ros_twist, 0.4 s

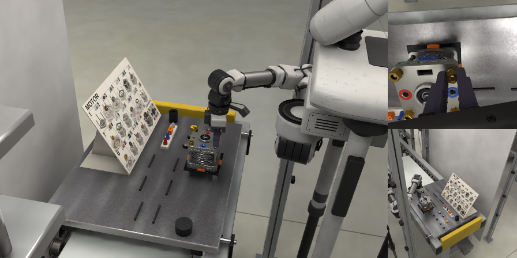R 493 -118 168, 0 0 -100, -24 97 0, 14. Base. Camera 281 991 965, 21 -80 -56, -96 -28 3

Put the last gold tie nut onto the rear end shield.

twist: {linear: {x: 0.000, y: 0.000, z: -0.021}, angular: {x: 0.00, y: 0.00, z: 0.00}}
gripper: {position: 0.000}
cmd_vel: {linear: {x: 0.000, y: 0.000}, angular: {z: 0.000}}
